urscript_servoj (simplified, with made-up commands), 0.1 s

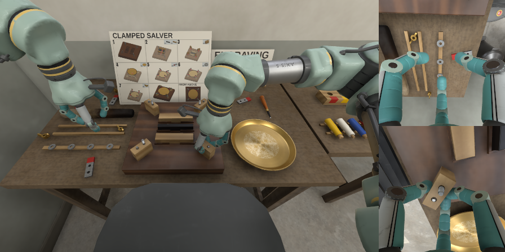R joints 99 27 -93 122 -111 98 -71, 380 -57 879, -4 9 -100, 72 -69 -9, 17, tips 0 -25 147, 7 11 142, -6 11 142. L joints 114 57 -99 117 -112 115 -126, 416 283 955, 0 0 -100, -85 -53 0, 49, tips 0 33 147, 28 -16 146, -28 -16 146. Torso joints 255. Base. Head 0 49. Camera 104 1 1288, 66 0 -75, 0 -100 0
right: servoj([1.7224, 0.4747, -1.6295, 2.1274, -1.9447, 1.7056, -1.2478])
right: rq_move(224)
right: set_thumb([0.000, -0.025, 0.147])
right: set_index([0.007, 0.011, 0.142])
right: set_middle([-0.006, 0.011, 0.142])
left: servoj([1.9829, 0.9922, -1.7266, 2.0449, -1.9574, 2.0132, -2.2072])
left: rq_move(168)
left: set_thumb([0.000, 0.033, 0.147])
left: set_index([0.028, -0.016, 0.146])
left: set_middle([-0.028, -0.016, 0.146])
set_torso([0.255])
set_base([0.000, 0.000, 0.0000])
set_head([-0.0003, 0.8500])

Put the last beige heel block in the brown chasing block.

right: servoj([1.7089, 0.4736, -1.6384, 2.1305, -1.9599, 1.6947, -1.2398])
right: rq_move(250)
right: set_thumb([0.000, -0.003, 0.137])
right: set_index([-0.001, -0.003, 0.134])
right: set_middle([0.001, -0.006, 0.134])
left: set_index([0.027, -0.016, 0.146])
left: set_middle([-0.027, -0.016, 0.146])
set_base([0.000, 0.000, -0.0001])
